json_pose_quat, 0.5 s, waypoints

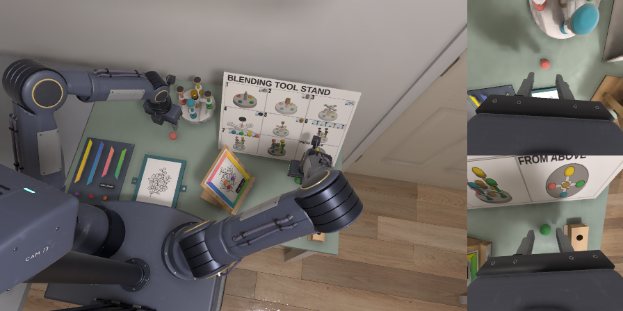R 373 -447 53, 18 0 -98, 0 -100 0, 44. L 461 28 103, 0 0 -100, -24 -97 0, 44. Base. Camera -9 -276 1105, 36 6 -93, 17 -99 0
{"right": {"position": [0.373, -0.447, 0.053], "rotation": [0.000, -0.996, -0.002, -0.089], "gripper": 0.044}, "left": {"position": [0.461, 0.028, 0.103], "rotation": [0.001, -0.993, 0.121, 0.000], "gripper": 0.044}, "base": [0.000, 0.000, 0.000]}

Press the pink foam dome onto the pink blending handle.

{"left": {"position": [0.462, 0.029, 0.052]}}
